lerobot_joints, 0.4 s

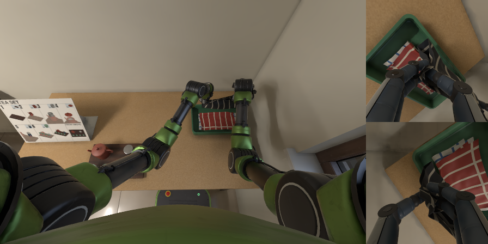R joints 6 20 89 -15 -60 -163, 682 -320 937, 17 -10 -98, -91 35 -19, 0, tips 0 -5 141, 12 8 145, -12 7 145. L joints -29 28 75 16 -51 160, 652 -135 937, 18 -17 -97, 68 -69 25, 0, tips 0 4 144, 12 -5 148, -12 -4 147. Torso joints 667. Base. Camera 100 0 1655, 48 1 -88, 2 -100 0
{"right_j1.pos": 5.8, "right_j2.pos": 19.8, "right_j3.pos": 89.1, "right_j4.pos": -15.4, "right_j5.pos": -59.6, "right_j6.pos": -163.4, "right_grip.pos": 0, "right_thumb_x.pos": 0.0, "right_thumb_y.pos": -4.8, "right_thumb_z.pos": 140.9, "right_index_x.pos": 11.5, "right_index_y.pos": 7.9, "right_index_z.pos": 144.5, "right_middle_x.pos": -11.5, "right_middle_y.pos": 7.1, "right_middle_z.pos": 144.8, "left_j1.pos": -29.1, "left_j2.pos": 27.9, "left_j3.pos": 75.3, "left_j4.pos": 16.4, "left_j5.pos": -51.1, "left_j6.pos": 159.8, "left_grip.pos": 0, "left_thumb_x.pos": 0.0, "left_thumb_y.pos": 3.9, "left_thumb_z.pos": 143.9, "left_index_x.pos": 11.5, "left_index_y.pos": -4.9, "left_index_z.pos": 148.1, "left_middle_x.pos": -11.5, "left_middle_y.pos": -4.3, "left_middle_z.pos": 146.7, "t1.pos": 666.9, "forward.pos": 0.0, "left.pos": 0.0, "turn_left.pos": 0.0}

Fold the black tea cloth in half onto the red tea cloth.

{"right_j1.pos": 5.6, "right_j2.pos": 21.7, "right_j3.pos": 81.7, "right_j4.pos": -16.2, "right_j5.pos": -54.2, "right_j6.pos": -161.7, "right_grip.pos": 0, "right_thumb_x.pos": 0.0, "right_thumb_y.pos": 14.4, "right_thumb_z.pos": 129.7, "right_index_x.pos": 11.5, "right_index_y.pos": -11.1, "right_index_z.pos": 134.6, "right_middle_x.pos": -11.5, "right_middle_y.pos": -11.6, "right_middle_z.pos": 135.3, "left_j1.pos": -28.6, "left_j2.pos": 29.7, "left_j3.pos": 68.0, "left_j4.pos": 17.0, "left_j5.pos": -45.4, "left_j6.pos": 158.9, "left_grip.pos": 0, "left_thumb_x.pos": 0.0, "left_thumb_y.pos": -24.0, "left_thumb_z.pos": 125.7, "left_index_x.pos": 11.5, "left_index_y.pos": 22.6, "left_index_z.pos": 131.7, "left_middle_x.pos": -11.5, "left_middle_y.pos": 19.4, "left_middle_z.pos": 132.9, "t1.pos": 666.9, "forward.pos": -0.1, "left.pos": 0.2, "turn_left.pos": 0.0}
